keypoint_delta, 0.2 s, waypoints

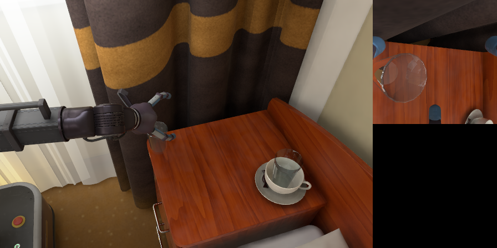R -79 702 654, 40 65 64, 91 -38 -18, 124, tips 0 -70 147, 61 35 147, -60 35 146. Camera 1384, 0 75 67, 100 0 0

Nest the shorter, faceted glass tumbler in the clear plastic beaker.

R497501502494502500503500500t500500500i500500500m500500500
